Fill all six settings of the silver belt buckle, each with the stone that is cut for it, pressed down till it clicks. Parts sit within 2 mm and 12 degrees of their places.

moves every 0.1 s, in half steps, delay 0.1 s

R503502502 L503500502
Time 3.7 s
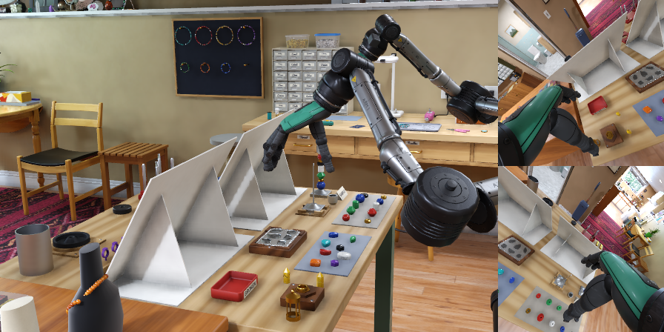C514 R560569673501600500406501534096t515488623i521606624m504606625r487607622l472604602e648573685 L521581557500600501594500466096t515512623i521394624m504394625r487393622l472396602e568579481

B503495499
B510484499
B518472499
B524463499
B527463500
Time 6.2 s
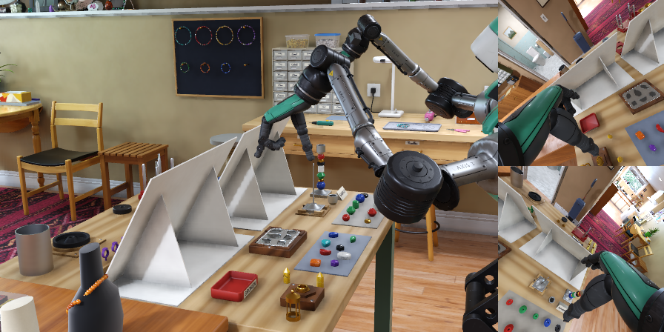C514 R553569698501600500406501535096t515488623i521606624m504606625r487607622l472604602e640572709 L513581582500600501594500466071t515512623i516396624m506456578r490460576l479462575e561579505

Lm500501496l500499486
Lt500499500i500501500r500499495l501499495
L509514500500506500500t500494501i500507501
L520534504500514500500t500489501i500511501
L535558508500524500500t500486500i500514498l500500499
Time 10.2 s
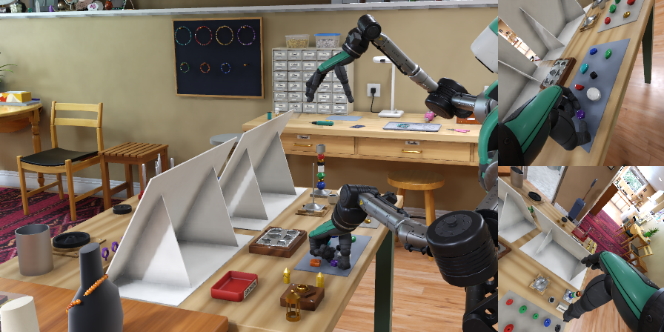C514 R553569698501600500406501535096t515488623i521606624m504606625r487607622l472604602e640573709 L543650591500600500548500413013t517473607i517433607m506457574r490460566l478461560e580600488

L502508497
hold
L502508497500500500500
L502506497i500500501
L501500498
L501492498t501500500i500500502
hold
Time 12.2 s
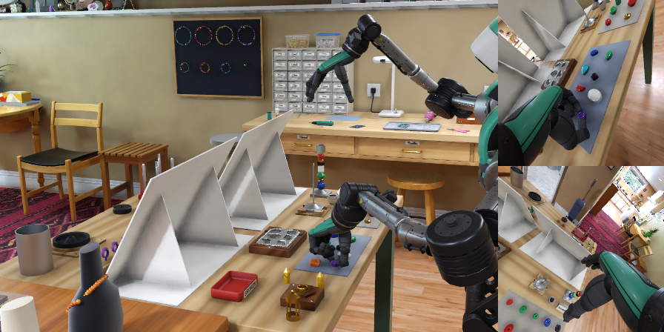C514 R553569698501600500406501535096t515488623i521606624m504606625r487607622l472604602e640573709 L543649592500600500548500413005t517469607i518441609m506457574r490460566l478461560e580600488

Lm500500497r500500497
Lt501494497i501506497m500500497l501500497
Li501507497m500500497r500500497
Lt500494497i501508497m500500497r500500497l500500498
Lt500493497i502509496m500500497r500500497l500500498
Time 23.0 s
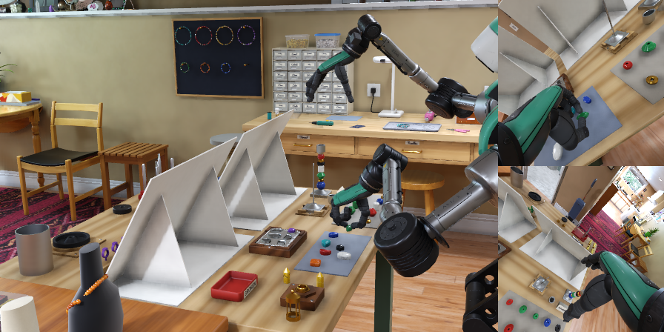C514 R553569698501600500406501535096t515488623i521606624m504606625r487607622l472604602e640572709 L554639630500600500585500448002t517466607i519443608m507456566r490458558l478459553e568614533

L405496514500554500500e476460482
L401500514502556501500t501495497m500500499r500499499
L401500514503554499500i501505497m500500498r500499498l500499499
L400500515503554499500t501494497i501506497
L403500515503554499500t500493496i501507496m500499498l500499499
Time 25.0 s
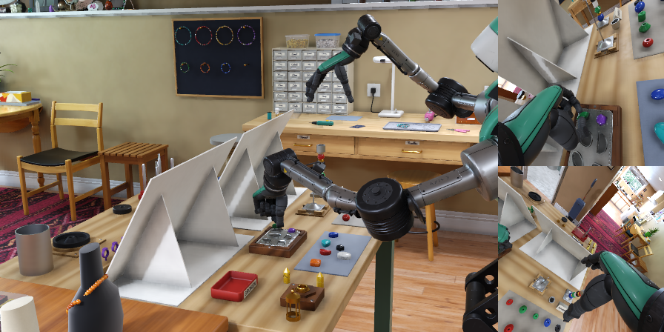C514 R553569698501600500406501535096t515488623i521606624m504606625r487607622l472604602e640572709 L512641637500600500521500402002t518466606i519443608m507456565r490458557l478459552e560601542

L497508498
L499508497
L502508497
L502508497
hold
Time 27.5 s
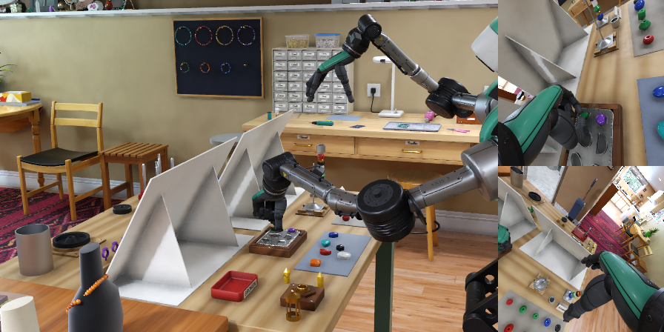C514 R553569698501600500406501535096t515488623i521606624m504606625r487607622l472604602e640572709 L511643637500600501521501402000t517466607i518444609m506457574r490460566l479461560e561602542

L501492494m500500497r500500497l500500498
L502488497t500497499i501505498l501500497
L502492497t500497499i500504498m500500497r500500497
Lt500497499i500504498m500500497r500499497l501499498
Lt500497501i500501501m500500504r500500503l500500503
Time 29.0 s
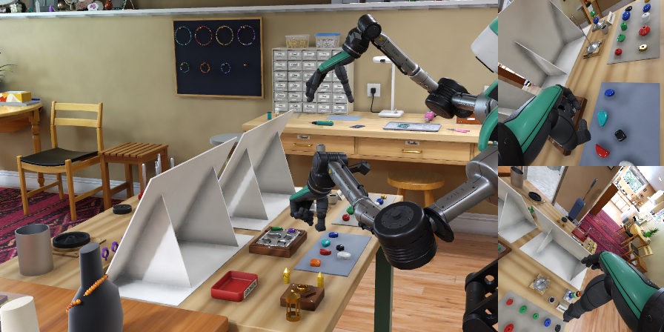C514 R553569698501600500406501535096t515488623i521606624m504606625r487607622l472604602e640573709 L539639621499600501540501408011t518471606i517434608m506456574r490460566l479461559e566607516

L567534462498486499500
L549536470498490499500
L531528481500494500500
L515516490
hold
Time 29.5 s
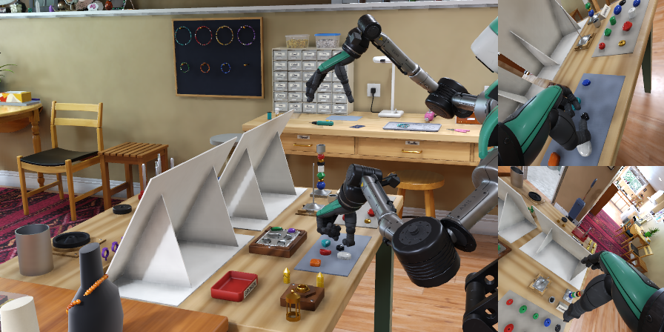C514 R553569698501600500406501535096t515488623i521606624m504606625r487607622l472604602e640573709 L550646615499600500547501412011t518471606i517434608m506456574r490460566l479461559e571610508

hold
hold
L502502497
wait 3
L498504499
L497508498
L498512499500502500500
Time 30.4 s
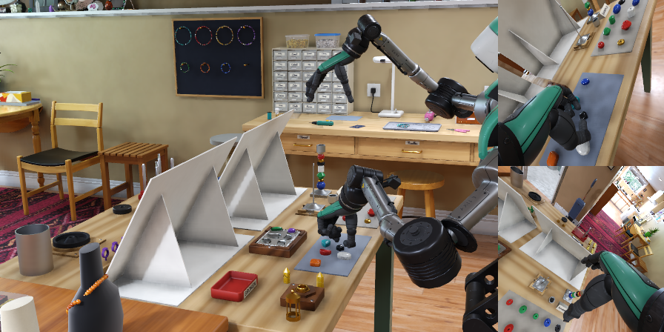C514 R553569698501600500406501535096t515488623i521606624m504606625r487607622l472604602e640572709 L550647615500600500547500412011t518471606i517434608m506456574r490460566l479461559e571610508

L499512497
L501510498
L502508497
hold
hold
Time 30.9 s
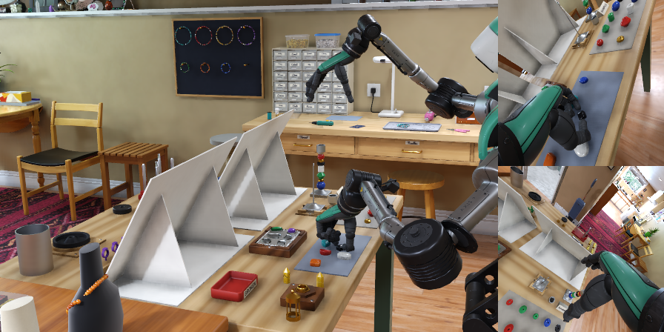C514 R553569698501600500406501535096t515488623i521606624m504606625r487607622l472604602e640573709 L549649615500600500547500412011t518471606i517434608m506456574r490460566l479461559e572610508

hold
Lt500495500i501505500
hold
Li501505500
Li500505500
Li500505500
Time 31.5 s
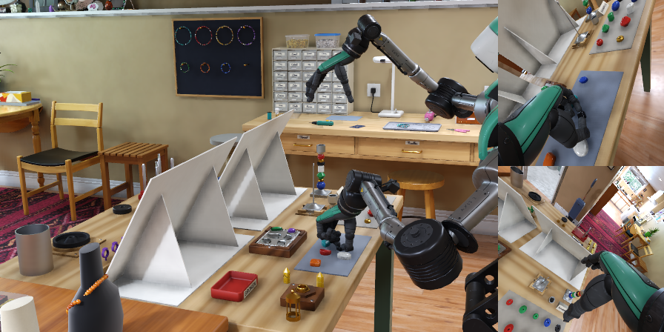C514 R553569698501600500406501535096t515488623i521606624m504606625r487607622l472604602e640573709 L549649615500600500547500412004t518467606i518439608m506456574r490460566l479461559e572610508

Lt500502499i500501499
Lt501498498i501503498m500500498r500500498l500500499
Lt501495497i501505497m500500497r500500497l501500497
Lt500494498i501506497m500500497r500500497
Lt500493497i501508497m500500497r500500497l501499497
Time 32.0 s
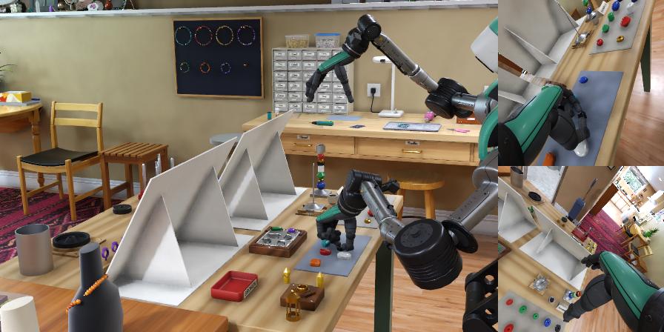C514 R553569698501600500406501535096t515488623i521606624m504606625r487607622l472604602e640573709 L549649615500600500547500412004t518467606i518441608m506456572r490460564l479461558e572610508

Lm500500497r500500497l501500497
Lm500500497r500500497l500500498
Lt500492496i502508496m500500497r500500497l500500498
L499502497
L499498497m500500497r500499497l500499498
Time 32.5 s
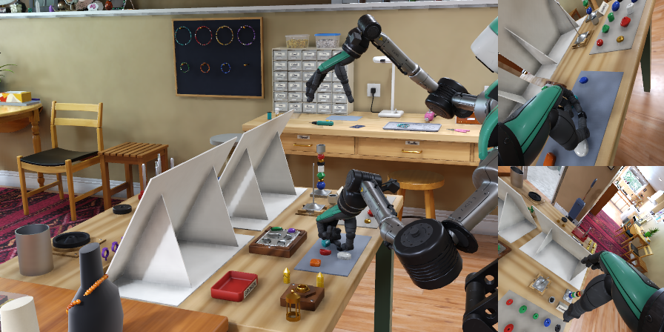C514 R553569698501600500406501535096t515488623i521606624m504606625r487607622l472604602e640573709 L549649615500600500547500412004t518467607i519441608m506456567r490460559l479460554e572610508

L501490498
L501476498m500500497l500499498
L489464499500508500500
L471456498500522500500m500499498r500499499l500499499e475468509
L448462499498538499500e472464514
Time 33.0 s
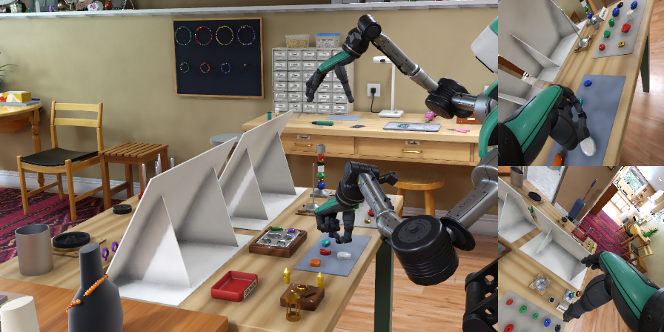C514 R553569698501600500406501535096t515488623i521606624m504606625r487607622l472604602e640573709 L546642615500600500540500408004t518467607i519441608m506456563r490459557l478459551e569607508

L425480500499554497500
L413494500501564498500r499499499
L409500500503566499500
L412500502503564499500
L418500500502560501500
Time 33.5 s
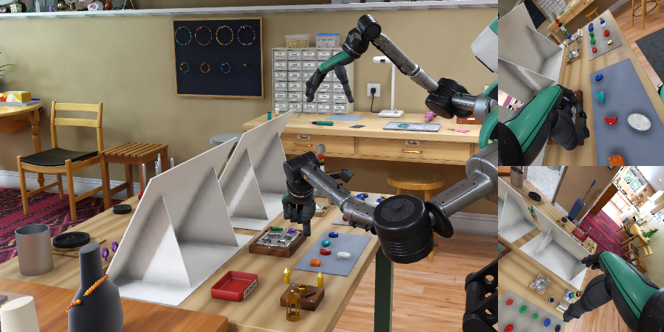C514 R553569698501600500406501535096t515488623i521606624m504606625r487607622l472604602e640572709 L524639616501600499486500401004t518467607i519441608m506455563r490458556l478459551e562601521

L436506499502548501500
L462516499502530501500
L483518497502514501500
L493510496
L497504496499502502500
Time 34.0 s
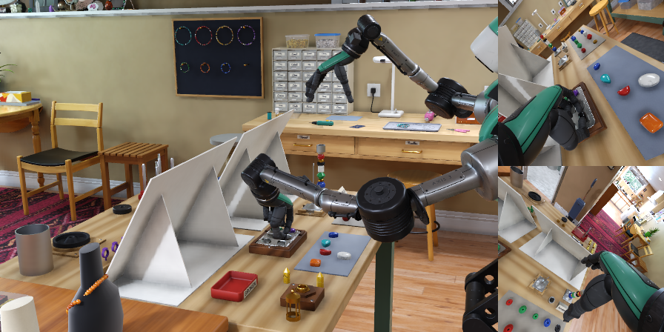C514 R553569698501600500406501535096t515488623i521606624m504606625r487607622l472604602e640572709 L514641616501600501462501408004t518467607i519441608m506455563r490458556l478459551e559598534

hold
hold
hold
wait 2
L500504496500498500500
L497506496500496500500
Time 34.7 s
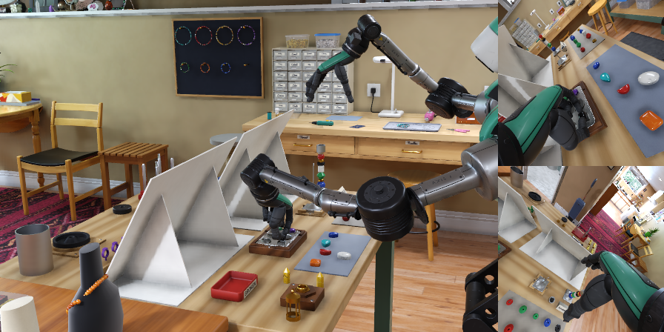C514 R553569698501600500406501535096t515488623i521606624m504606625r487607622l472604602e640572709 L514642616500600500462500408004t518467607i519441608m506455563r490458556l478459551e559598534

L499506497
L501506498
L501508498
L501508498
hold
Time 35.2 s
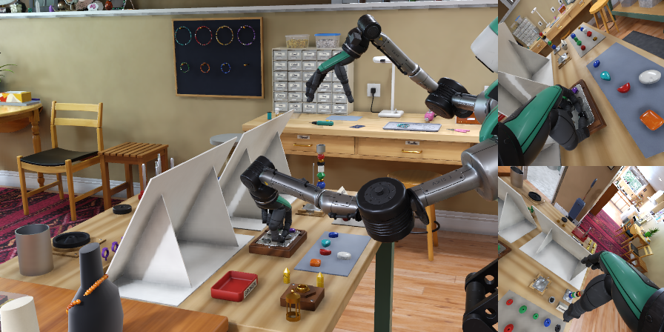C514 R553569698501600500406501535096t515488623i521606624m504606625r487607622l472604602e640572709 L513643616500600500463500407004t518467607i519441608m506455563r490458556l478459551e559599534

L502502497
hold
hold
hold
L502502497t501496498i500504498
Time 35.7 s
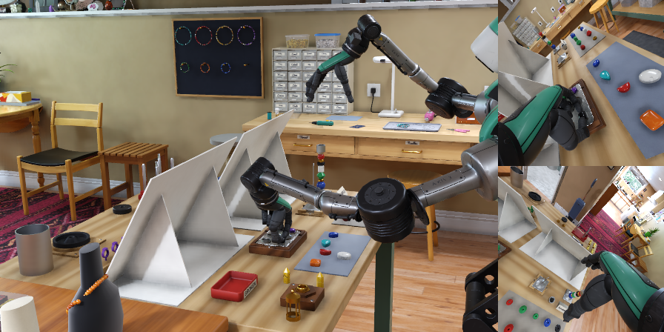C514 R553569698501600500406501535096t515488623i521606624m504606625r487607622l472604602e640572709 L513644616500600500463500407004t518467607i519441608m506455563r490458556l478459551e559599534

Lt500501500i500501500
L500494496i500499500
L500484496t500502500i500498500
L502484497t500503500i500497500
Lt500504500i500495500m500501503r500501502l500501501
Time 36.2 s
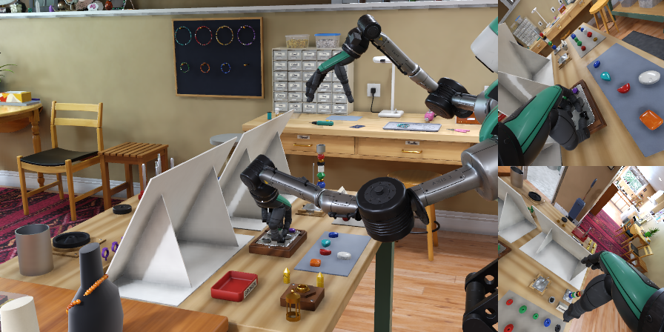C514 R553569698501600500406501535096t515488623i521606624m504606625r487607622l472604602e640572709 L513641616500600500463500407007t518469606i519439608m506455563r490458556l478459551e559598534

L501500498t500502500i499496500m500501507r501503503l501503503
Lm500501508r500501506l501502505
L501502498t499497500i499504500m500500509r500500508l501501507
Lt500495500i500506500
L502506497t500495500m500500503r500500504
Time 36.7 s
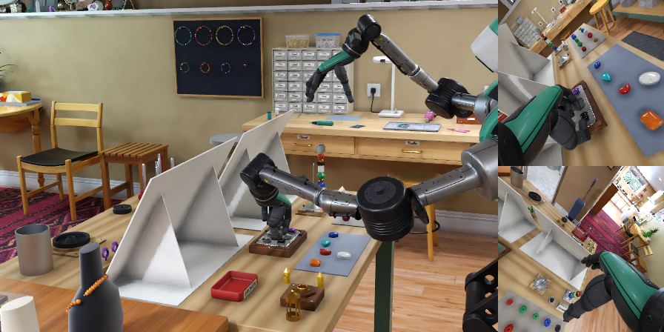C514 R553569698501600500406501535096t515488623i521606624m504606625r487607622l472604602e640572709 L513641616500600500463500407006t517469607i518439609m506457574r490460565l479461558e559598534

L502514497i501506500l500500501
L502520497i501506500
L501516498t500498500i501506500
L500510496t500499500i500499500
L499500493t500499498i500502498m500500499r500500499
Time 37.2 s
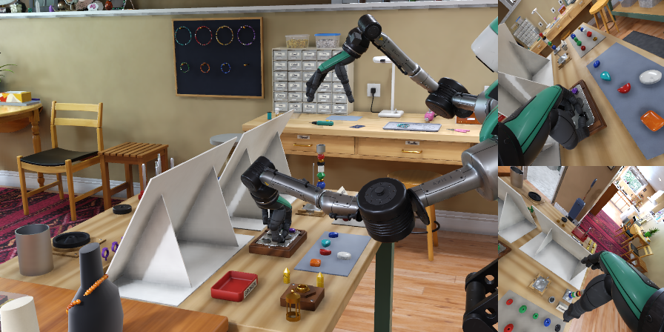C514 R554569698501600500406501535096t515488623i521606624m504606625r487607622l472604602e640572709 L514643616500600500463500407001t518466607i519444608m506457574r490460566l479461559e559599534

L499492493t500498498i500504498m500500497r500500497l500499498
L500490496t500498499l501500497
Lt500497499i501504499m500500497r500500497l501500497
Lt500496499i501504499m500500497r500500497l501500498
Lt500497501i500501501m500500503r500500503l500500503
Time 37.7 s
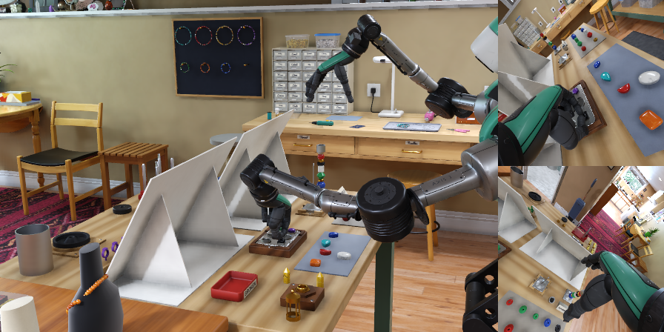C514 R553569698501600500406501535096t515488623i521606624m504606625r487607622l472604602e640572709 L513642616500600500463500407000t518463605i520449606m506457571r490460563l479461556e559598534

L502498497t500503502i499492502m500501503r500499503l500500502
L513490493t500509501i498486501r500499503
L531482490m500499502r500500501l500500501
L562490479500504500500
L586502472500506500500e516514434
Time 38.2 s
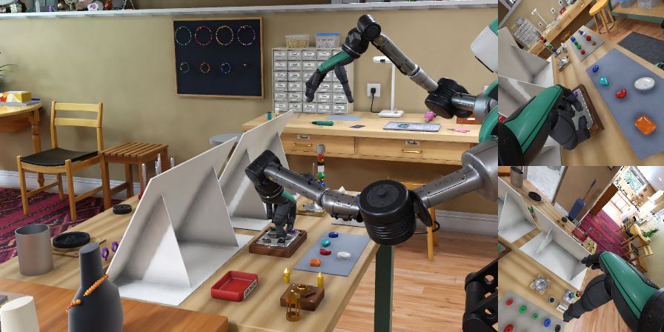C514 R553569698501600500406501535096t515488623i521606624m504606625r487607622l472604602e640572709 L520639614500600500462500408009t518470606i518436608m507457574r490460566l479461559e560600527

L592520471500506500500
L583534473501506498500
L562538479501504498500
L540530486
L520518493
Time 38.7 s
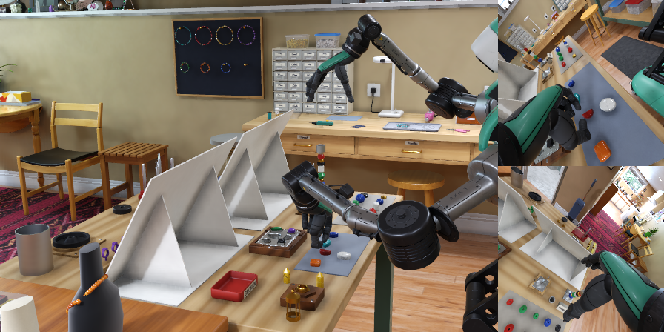C514 R553569698501600500406501535096t515488623i521606624m504606625r487607622l472604602e640572709 L539646608500600500458500409010t518471606i518435608m507456575r490460566l479461559e566605514

L508508498
L502504497
hold
hold
hold
hold
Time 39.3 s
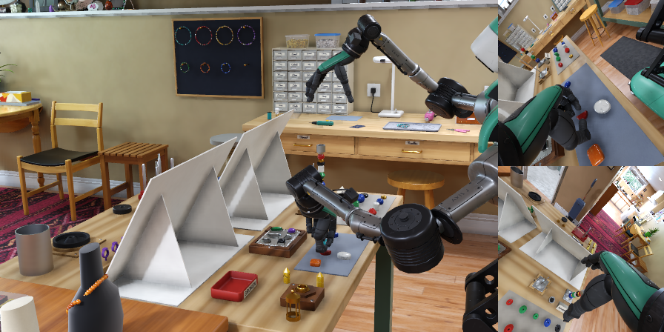C514 R553569698501600500406501535096t515488623i521606624m504606625r487607622l472604602e640572709 L539646608500600500458500409010t518471606i518435608m507456575r490460566l479461559e566605513

L497510501
L494516506
L495516504
L500510500
hold
hold
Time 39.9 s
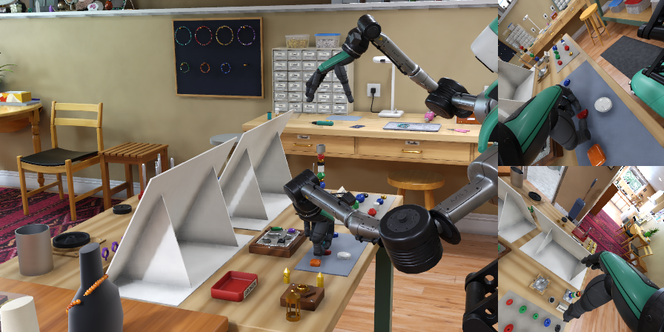C514 R553569698501600500406501535096t515488623i521606624m504606625r487607622l472604602e640572709 L539649609500600500458500409010t518471606i518435608m507456575r490460566l479461559e566606515

hold
Lt499495500i500505500
hold
Lt500496500i501505500
Li501505500
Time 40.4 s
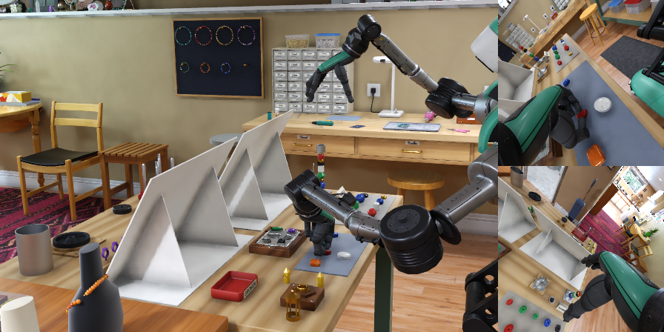C514 R553569698501600500406501535096t515488623i521606624m504606625r487607622l472604602e640572709 L539649609500600500458500409004t517467606i518439608m507456575r490460566l479461559e566606514

Li501505500
Lt500503500i500501500
Lt500499499i500502498m500500499r500500499l500500499
Lt501495497i501504496m500500497r500500497l500500497
Lt501491497i501508496l501500497
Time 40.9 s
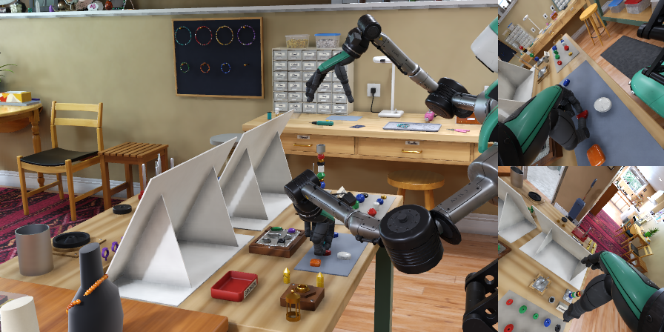C514 R553569698501600500406501535096t515488623i521606624m504606625r487607622l472604602e640572709 L539649609500600500458500409003t518467606i519442607m507456573r490460565l478461558e566606514

Lm500500497r500500497
Lt500493497m500500497r500500497l501499498
Lm500500497l501499498
Lm500500497r500500497l500500498
Lm500500497l500500498
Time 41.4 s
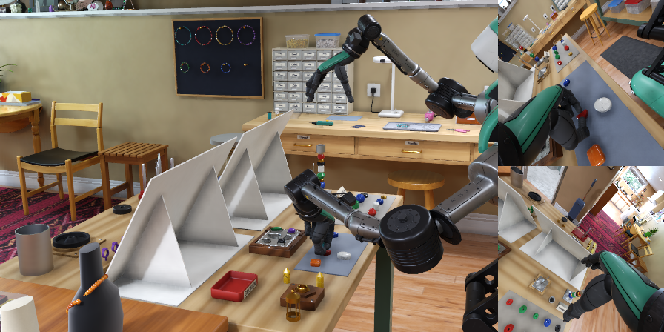C514 R553569698501600500406501535096t515488623i521606624m504606625r487607622l472604602e640572709 L539649609500600500458500409002t518467607i518443608m507456569r490460560l479460554e566606515

Lm500500497r500499497l500500498
L499502497
L499498497m500500497l500499498
L501490498r499499498
L501478498
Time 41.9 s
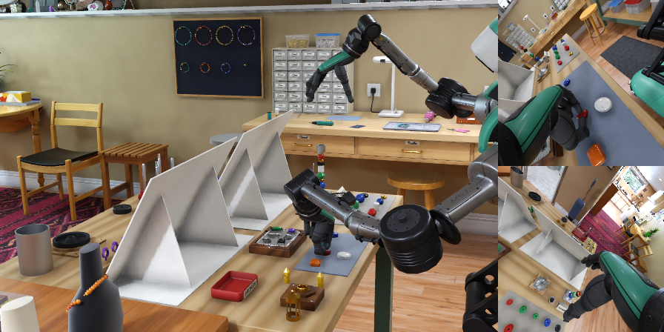C514 R553569698501600500406501535096t515488623i521606624m504606625r487607622l472604602e640572709 L538648609500600500458500409002t518467607i518443608m507456564r490459557l479459551e566606515

L498466499500494500500t500492496m500499498r500499499l500499499
L493452505500480500500
L485456510500464500500
L478478515500448500500
L474496518500440500500
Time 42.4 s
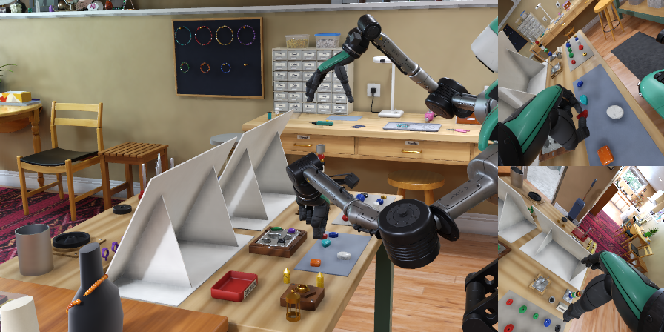C514 R553569698501600500406501535096t515488623i521606624m504606625r487607622l472604602e640572709 L535639611500600500482500402003t518467607i518443608m507455562r490458556l478458551e565603513

L472502517502438501500e497494498
L472502517501436503500
L471500518501436503500
L473500519502438501500
L473502519500436500500
